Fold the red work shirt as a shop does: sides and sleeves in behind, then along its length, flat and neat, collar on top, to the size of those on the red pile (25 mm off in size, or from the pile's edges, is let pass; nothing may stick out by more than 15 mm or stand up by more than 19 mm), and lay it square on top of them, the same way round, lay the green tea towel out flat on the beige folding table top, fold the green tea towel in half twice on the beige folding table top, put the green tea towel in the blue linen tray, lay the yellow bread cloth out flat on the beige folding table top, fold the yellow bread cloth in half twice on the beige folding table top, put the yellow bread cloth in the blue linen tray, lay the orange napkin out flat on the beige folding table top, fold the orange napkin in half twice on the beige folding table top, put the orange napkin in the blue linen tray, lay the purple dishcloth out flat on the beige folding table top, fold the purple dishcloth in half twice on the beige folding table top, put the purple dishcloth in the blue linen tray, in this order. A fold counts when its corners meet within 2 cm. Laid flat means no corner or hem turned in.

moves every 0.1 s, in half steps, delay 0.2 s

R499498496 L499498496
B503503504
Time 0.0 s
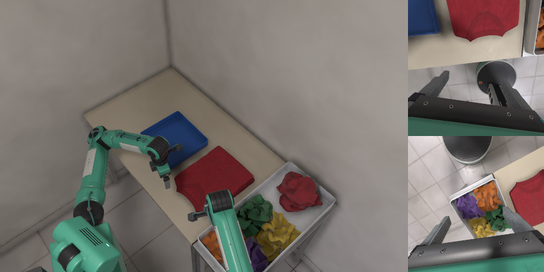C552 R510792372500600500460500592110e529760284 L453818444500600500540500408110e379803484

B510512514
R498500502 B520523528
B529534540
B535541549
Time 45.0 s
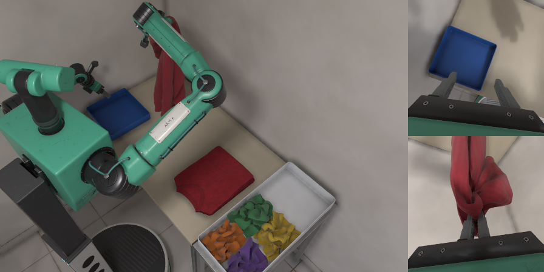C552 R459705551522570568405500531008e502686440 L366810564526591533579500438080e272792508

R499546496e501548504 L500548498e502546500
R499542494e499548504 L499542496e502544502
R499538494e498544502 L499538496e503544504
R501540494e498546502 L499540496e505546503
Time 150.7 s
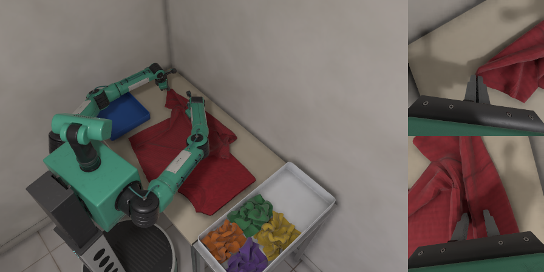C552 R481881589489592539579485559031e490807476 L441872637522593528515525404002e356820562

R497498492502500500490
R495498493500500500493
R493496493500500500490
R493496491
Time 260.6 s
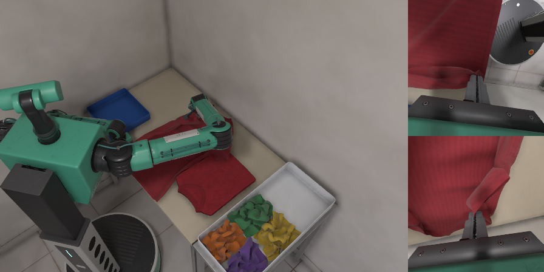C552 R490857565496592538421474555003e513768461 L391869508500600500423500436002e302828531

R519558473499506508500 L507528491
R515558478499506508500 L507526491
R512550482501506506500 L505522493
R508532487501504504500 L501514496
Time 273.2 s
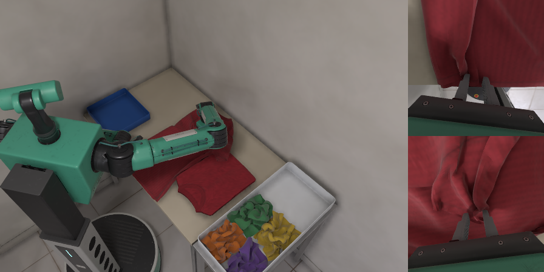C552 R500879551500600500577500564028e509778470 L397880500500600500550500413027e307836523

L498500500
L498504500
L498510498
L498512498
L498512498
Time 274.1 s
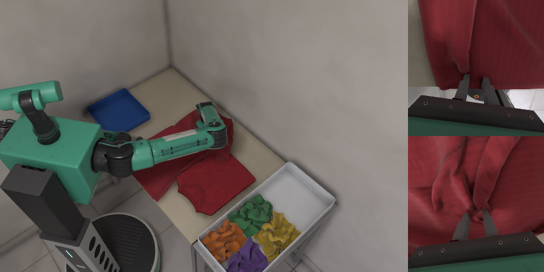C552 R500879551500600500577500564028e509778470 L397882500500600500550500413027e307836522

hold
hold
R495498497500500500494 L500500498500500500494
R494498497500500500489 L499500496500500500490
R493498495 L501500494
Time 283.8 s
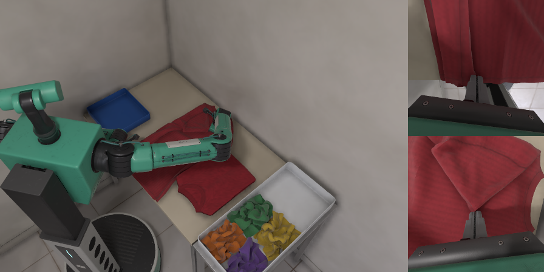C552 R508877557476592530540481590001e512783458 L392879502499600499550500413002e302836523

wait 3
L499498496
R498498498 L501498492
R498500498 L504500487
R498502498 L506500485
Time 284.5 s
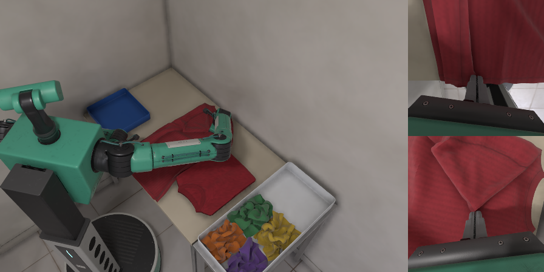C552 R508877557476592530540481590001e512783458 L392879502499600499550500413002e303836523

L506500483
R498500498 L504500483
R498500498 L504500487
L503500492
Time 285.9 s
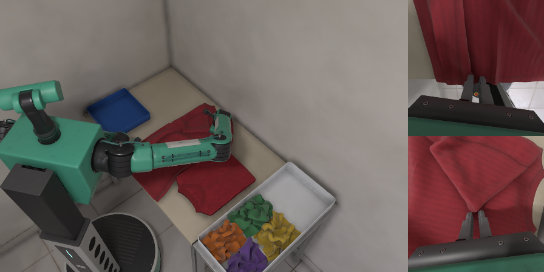C552 R508878557476592531540480590012e512784458 L395880498499600499550500413012e306838521

hold
R499498496 L499498496
R501496492500500500504 L503498494500500498504
R506494483 L507496489
R509492477 L510494485
R510488472 L511490480
R512480470500500500509 L513482480502500500513
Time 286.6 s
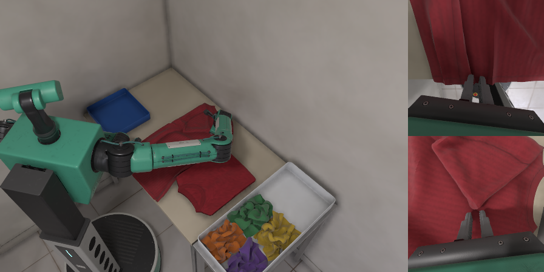C552 R509878555476592531540480590016e513783456 L396879496500600499550499413012e307838521

R512464468 L514466484e529490506
R510450468500500500505 L511454488500500500505e531474522
R509446464497496496500 L508452497e525460537
R511450460497490492500 L503458506500502500500e518454542
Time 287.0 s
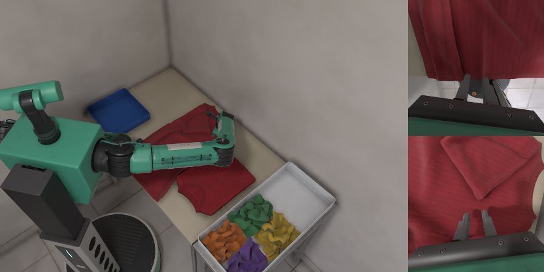C552 R512872548476592531540480590030e515779448 L400873492500600500550500413030e313836522

R514462452494482487500 L496468515502504498500
R517468445494476483500 L491476521502506498500
R516472441491474481500 L489482526502506498500
R516474439491474481500 L490482528501506496500
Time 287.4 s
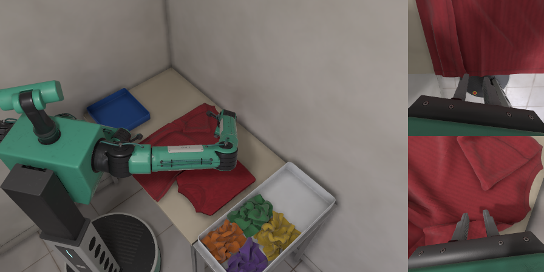C552 R515864540480594526530480593030e517775441 L400867494501600500548500412030e315830527

R516474439491474481500 L491484525501506496500
R518472439491474479500 L489484526502508498500
R518472441491474479500 L489482526502508498500
R518474439491474481500 L489482526502506498500
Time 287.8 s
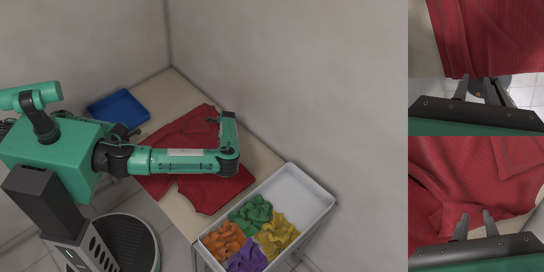C552 R520858526491598517507484598030e518770430 L398863501503600501543500410030e310826531

R518474441491474481500 L489482526501506496500
R518472441491474481500 L489482526501506496500
R518472441491476481500 L489482526502506498500
R516474441493476481500 L489484526502506498500
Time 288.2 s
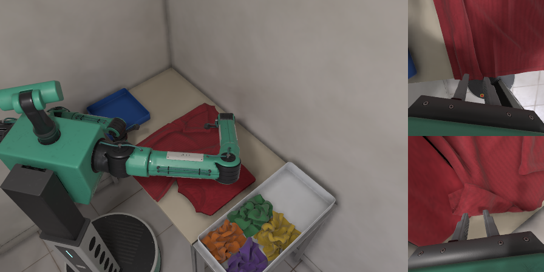C552 R524853514502599510486490598030e518767420 L396860507506600502539500408030e306823534

R515478446494478483500 L491484521502506498500
R512480454494480485500 L492486517502506498500
R508486469494486489500 L494490513
R505490481497492492500 L495494509
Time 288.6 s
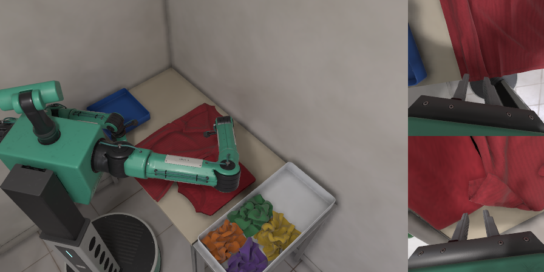C552 R527849504512599507471497596030e517765413 L395857511507600503535500407030e304821536

R501494490
L498498500500500498500
R498498498
hold
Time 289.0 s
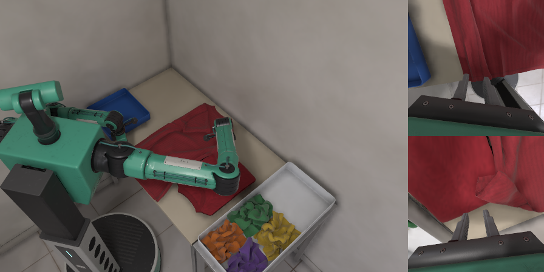C552 R528848500516598506466500594030e516764409 L394856513508600503535500406030e303820537

hold
hold
B500500498
B500500490
B499499480
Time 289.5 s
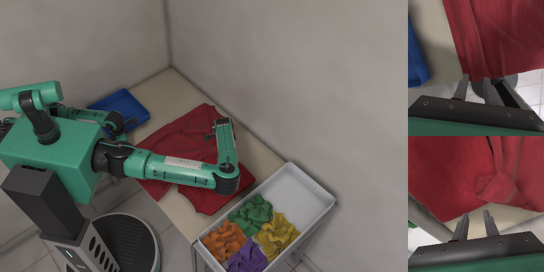C552 R529848500516598506466500594030e516764409 L394856513508600503534500406030e302820537

B498499469
B497499459
B497499448
B497498440
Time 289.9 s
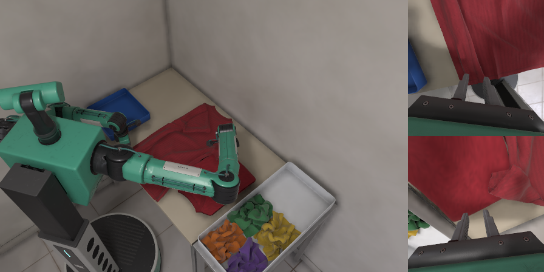C552 R535848485517598505474500597030e515764394 L402856508508600502526500404030e312820540

B497498433
B496499428
B496499422
B496498419
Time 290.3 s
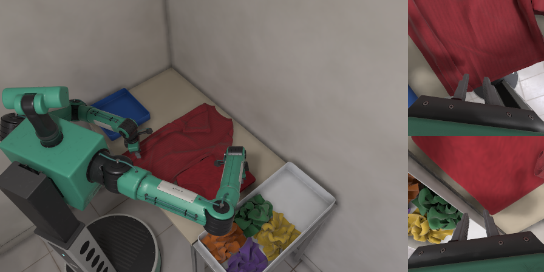C552 R542848453517598502490500599030e509764371 L415856498509600501510500401030e329820544

B496498418
B495498418
B495498420
B496498423
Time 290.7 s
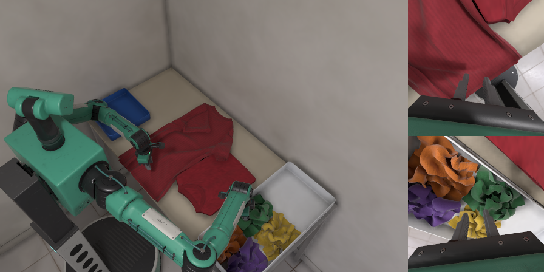C552 R543848400517598497517500599030e487764326 L433856477508600498484500401030e364820544

B496498426
B497498434
B497499440
B497499450
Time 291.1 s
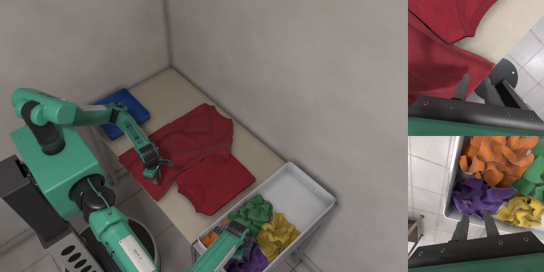C552 R535848363517598494535500594030e469764304 L441856459508600497465500406030e384820539

L496498503500500500500 B497499459
L496498501 B499499469
B499499480
B500500491
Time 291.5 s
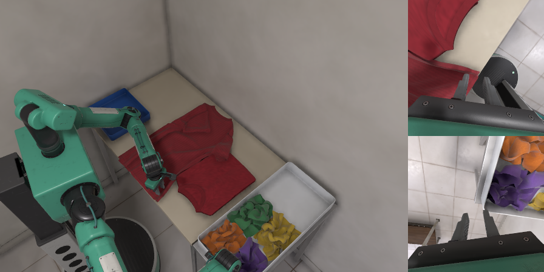C552 R525848337516598492548500588030e450764287 L445856446507600496453500412030e401820532

hold
hold
hold
hold
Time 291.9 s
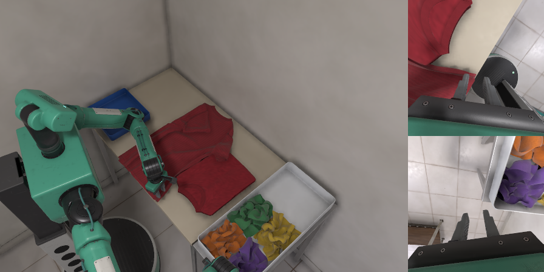C552 R523848333515598491550500587030e445764283 L446856443507600496450500413030e406820529

hold
hold
hold
hold
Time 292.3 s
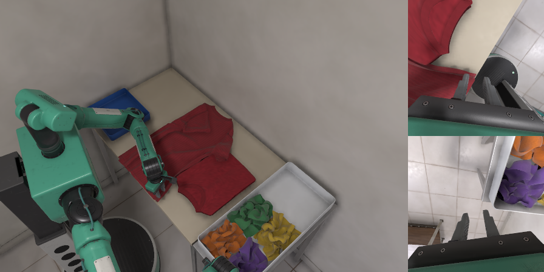C552 R523848333515598491550500587030e445764283 L446856443507600496450500413030e406820529

R498506500e504510501 L498508500e502508498
R498522500e504526501 L498524500e502524498
R498538500e504540501 L496540501e500540498
R496546501e505546503 L496546501e500546498
R496544501e504544501 L498544500e500544498
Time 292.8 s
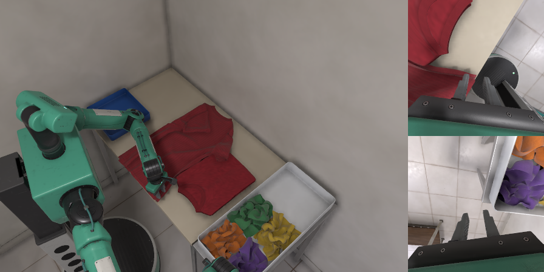C552 R523851333515598491550500587030e445766283 L446860443507600496450500413030e406822529

R496534503e502542502 L498534500e504538499
R498516502 L498518500
hold
hold
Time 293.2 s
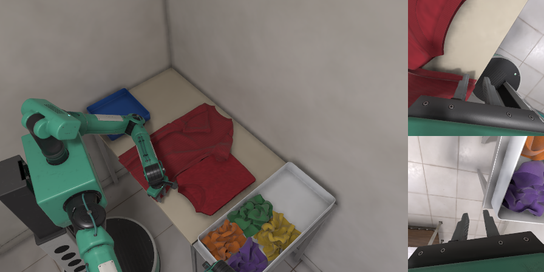C552 R523860333515598491550500587030e445775283 L446868443507600496450500413030e405831529

hold
hold
R491498507500496500500 L501498508500498500500
R482496519500494500500 L506496515500496498500
R469494537500488502500 L512490529500492498500
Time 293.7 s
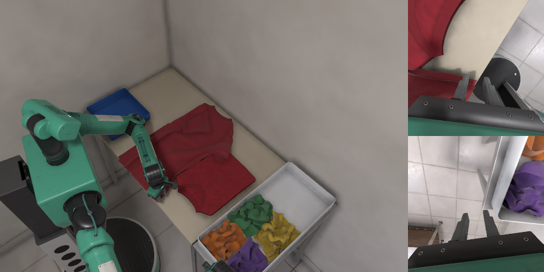C552 R523860333515598491550500587030e445776283 L446868443507600496450500413030e406832529

R455492553500480502500 L520488542499486496500
R442492566500474502500 L527486553499482496500
R434492576501472504500 L530484558497482494505
R430492580501470504500 L533480562497482494500
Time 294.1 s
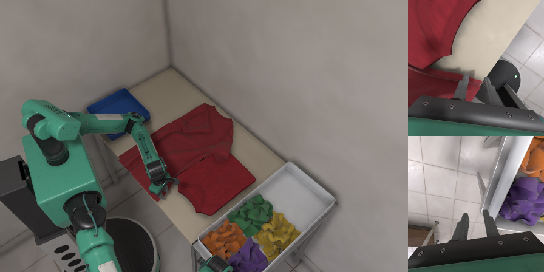C552 R517860340515599493542500591030e445775283 L449867449509600496456500410030e404831533

R430492580501470504503 L533482562499480494500
R430492580501470504500 L533482562499480496500
R430492578501470504500 L531484562499480496500
R430492578501470504500 L531482562499480494500
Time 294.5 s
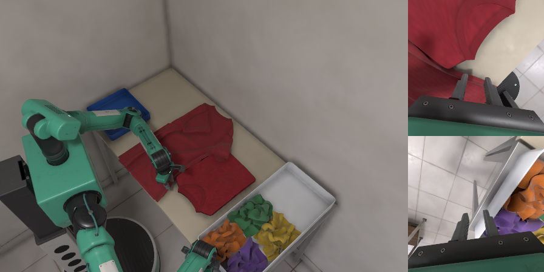C552 R502858358514599496519501598030e448776285 L457863463513599496470500405035e399828541

R432492580501470504503 L531482562499480494500
R432490580501470504503 L530482560499480494503
R432492578501470504495 L532482560499480494500
R432496578501470504500 L534484558499480496496
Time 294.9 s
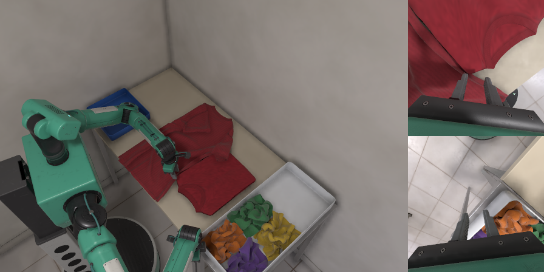C552 R490857372512599499500501600033e453778288 L463860474516599497482500402035e396826546

R434498580501472504500e564520556 L536486556499480496500
R440502581501474504500 L541492551499482496500
R443506584501476504500 L545496548499484496500
R443514584499478504500 L548504544500486498500
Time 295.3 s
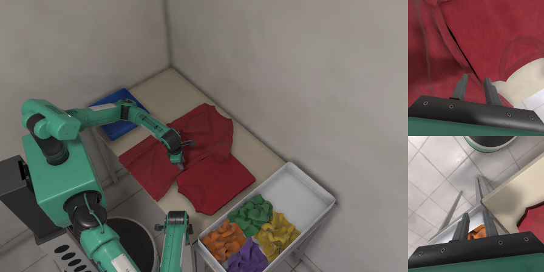C552 R476856388509600501479501598028e464783297 L471857486519598499497500400034e394824549

R445518586499478504500e573536603 L552506541500486500500
R445520588499478504500 L554508539500486500500e525488491
R447518588499480504500 L555508537500486498500
R445518588499480504500 L555510537502486498500
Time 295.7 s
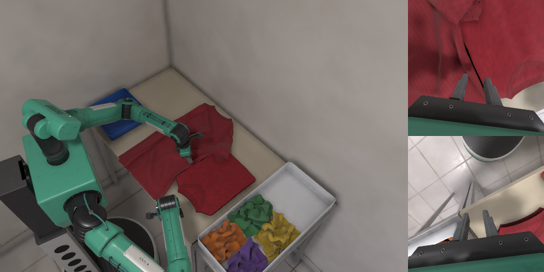C552 R465859406506600502463501593028e479790315 L482858496520598501508500400034e396822549

R445520588499480504500 L554512537502486500500
R447522586499480504500 L553510535500486500500
R449524586499480504500 L553510535500486498500
R453528581498480502500 L549516534500486498500
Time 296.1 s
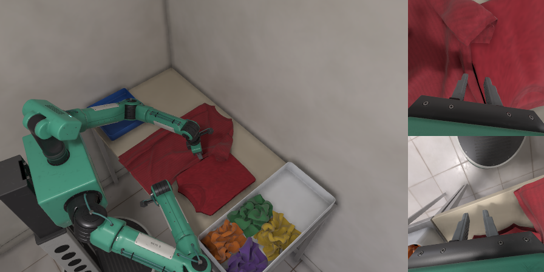C552 R453864427503600501448501585028e491800346 L495861504520598504519500402034e403820544

R455534573500480502500 L546522530502488498500
R462540560500488502500 L535528523502492498500
R470542544 L526528513
R480536529 L513524508
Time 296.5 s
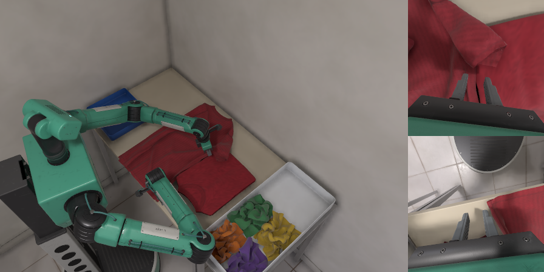C552 R444870442501600500437501578028e493806363 L505865511520598505528500404034e407819541

R488526514 L504516501500500500500
R495512505502498500500 L500508500
hold
hold
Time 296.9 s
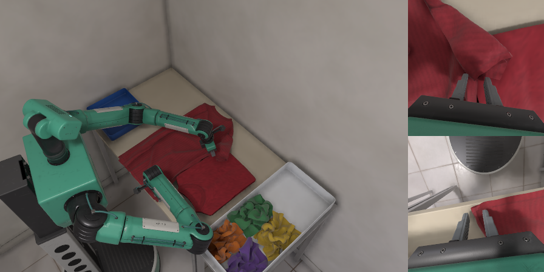C552 R440878449500600500436500577028e491812372 L509870513520598506529500404034e409820538

L498498498
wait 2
R500500500 L498498498
hold
L498498498
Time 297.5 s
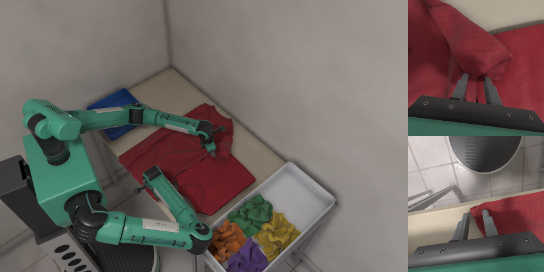C552 R440878449500600500435500576028e491812372 L509870513520598506529500404034e409820538

hold
hold
R498502500 L498502500
R498506500 L498508502
R498508500 L499516504
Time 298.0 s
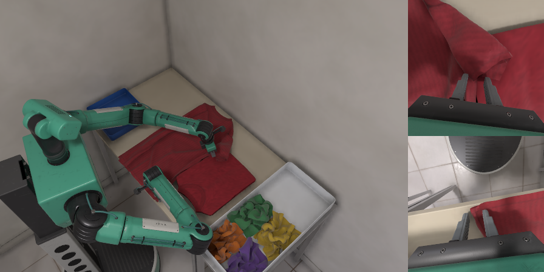C552 R440879449500600500435500576028e491812372 L509871512520598506529500404034e409820537

R498510500 L499520504
R498508500 L499518504
R498506500 L499518504
hold
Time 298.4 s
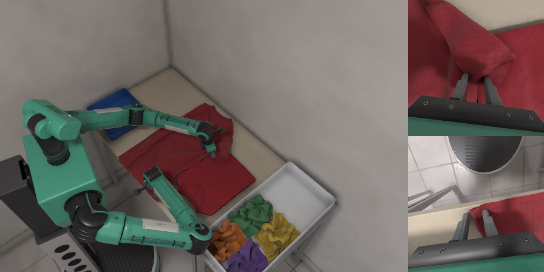C552 R440881449500600500435500576028e490813372 L509873513520598506529499404034e409821537

hold
R500500500
hold
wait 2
R500502500
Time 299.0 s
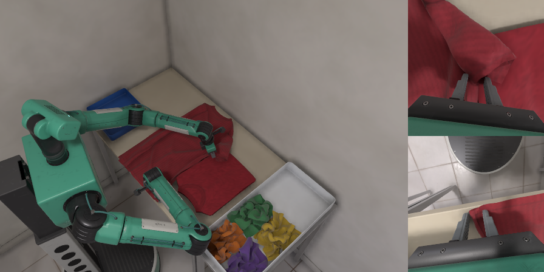C552 R440881449500600500435500576028e490813372 L509874513520598505529499404034e409821537

R500506500
R498510500
R498510500
R500512500
R500500500 L500500500500500500500
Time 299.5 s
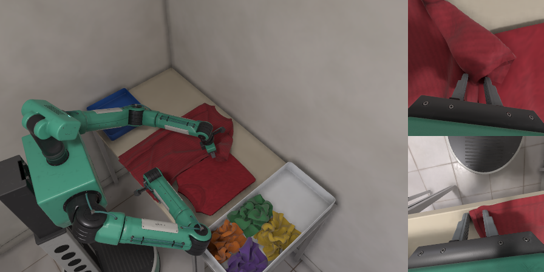C552 R440883449500600501435500576028e490814372 L509874513520598505529499404034e409821537

hold
R500500500
hold
L498500500
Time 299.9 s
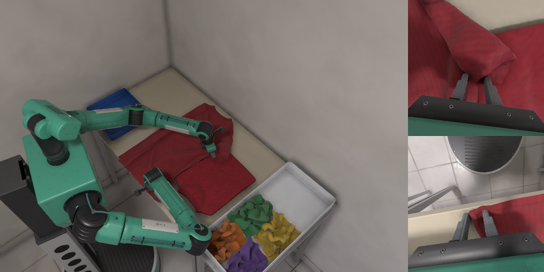C552 R440882449500600501435500576028e490814372 L509874513520598504529498404034e409821537

hold
R500500498500500500494 L498502500500500500493
R499500496
R501500496500500500490 L498502502502500500493
R503500495
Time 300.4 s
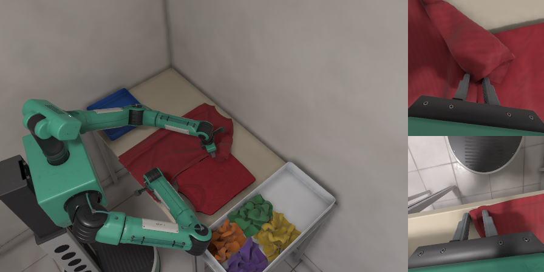C552 R440882449500600501435499576022e490814371 L509874513520598504529498404027e408821537

R503500495498500500494 L498502500500500500493
R503500495
R503500495500500498497 L498502498500500500495
R503500494
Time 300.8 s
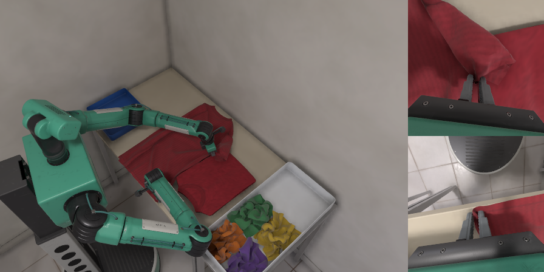C552 R441882448499600500435500576011e490814371 L509873513520598505529499404014e408821537

R501500494500500500495 L498504498500500500495
R503500494
L498502498
hold
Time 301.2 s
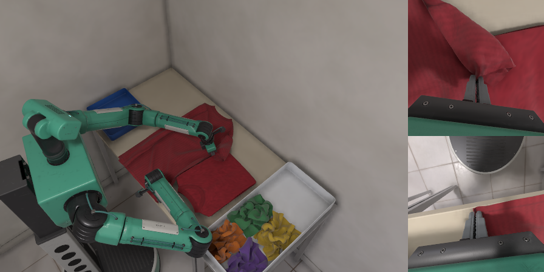C552 R442882447500600500435500576002e490813369 L509873514521598505529499404004e408821537

R498500498
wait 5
R498496500 L498496500
R496490501 L499490504
R493478505 L501476508
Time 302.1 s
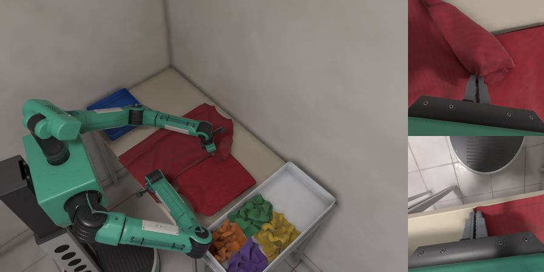C552 R442882447500600500435500576002e490813369 L509873514521598505529499404004e408821537

R487468508 L500462514
R484464512 L499454522
R482464515498502498500 L498454531
R480468517 L495462539498496498500
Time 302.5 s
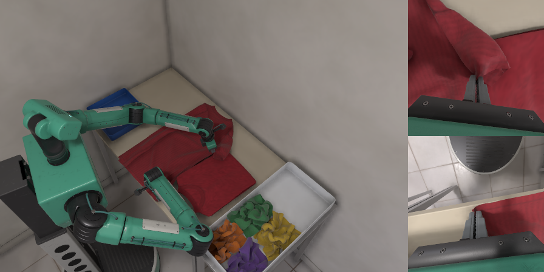C552 R440877448500600500435500576002e491811372 L509867517520598505529499404004e408819539

R478474519 L488474548495492497500
R477482521 L485482553495492497500
R477484523 L483486555495492495500
R475486524 L484486557497492494500
